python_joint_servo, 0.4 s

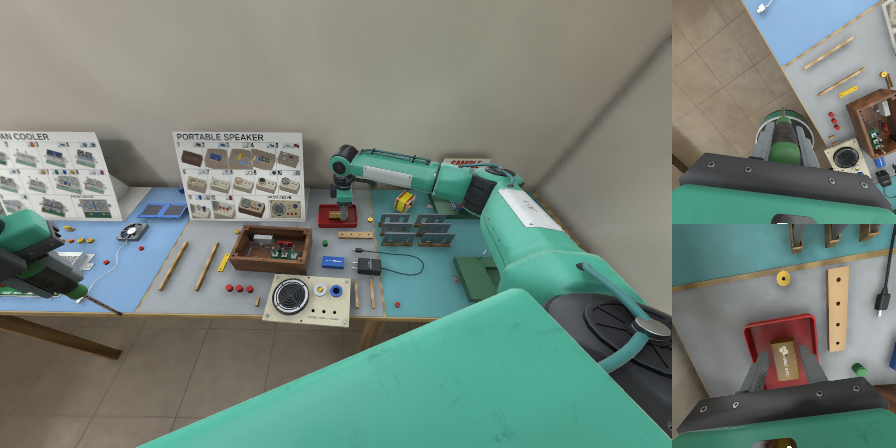R joints 70 40 -79 86 74 -87 -26, 650 -246 38, 0 -1 -100, -94 33 0, 46. L joints 91 71 -74 126 98 -104 82, 446 343 272, 3 2 -100, 45 -89 -1, 29. Torso joints 627. Base. Head -20 49. Camera 129 -26 614, 62 -23 -75, -34 -94 0
right.servo_j([1.214, 0.696, -1.381, 1.496, 1.299, -1.510, -0.450])
right.gripper.move(0.046)
left.servo_j([1.582, 1.245, -1.291, 2.192, 1.707, -1.807, 1.428])
left.gripper.move(0.029)
torso.move(0.627)
base.move(0.000, 0.000, 0.000)
head.move(-0.351, 0.849)

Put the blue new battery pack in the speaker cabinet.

right.servo_j([1.282, 0.732, -1.354, 1.622, 1.353, -1.605, -0.355])
right.gripper.move(0.049)
left.gripper.move(0.000)
head.move(-0.352, 0.849)
